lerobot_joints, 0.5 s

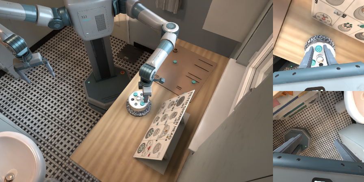R joints -16 125 19 122 -61 73 -142, 447 -405 250, 0 0 -100, 0 -100 0, 128. L joints 91 26 -90 78 -89 91 -56, 707 154 103, -1 0 -100, 95 -30 -1, 39. Torso joints 683. Base. Camera 1245 -96 1088, -52 18 -84, 35 94 -1
{"right_j1.pos": -15.5, "right_j2.pos": 125.0, "right_j3.pos": 18.8, "right_j4.pos": 122.2, "right_j5.pos": -60.6, "right_j6.pos": 72.8, "right_j7.pos": -141.7, "right_grip.pos": 100, "left_j1.pos": 90.6, "left_j2.pos": 26.0, "left_j3.pos": -90.0, "left_j4.pos": 77.5, "left_j5.pos": -89.3, "left_j6.pos": 90.7, "left_j7.pos": -55.8, "left_grip.pos": 31, "t1.pos": 682.5, "forward.pos": 0.0, "left.pos": 0.0, "turn_left.pos": 0.0}

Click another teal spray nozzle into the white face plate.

{"right_j1.pos": -15.5, "right_j2.pos": 125.0, "right_j3.pos": 18.8, "right_j4.pos": 122.2, "right_j5.pos": -60.7, "right_j6.pos": 72.8, "right_j7.pos": -141.6, "right_grip.pos": 100, "left_j1.pos": 91.8, "left_j2.pos": 26.8, "left_j3.pos": -89.5, "left_j4.pos": 78.7, "left_j5.pos": -88.5, "left_j6.pos": 92.0, "left_j7.pos": -55.5, "left_grip.pos": 25, "t1.pos": 682.6, "forward.pos": 0.0, "left.pos": 0.0, "turn_left.pos": 0.0}
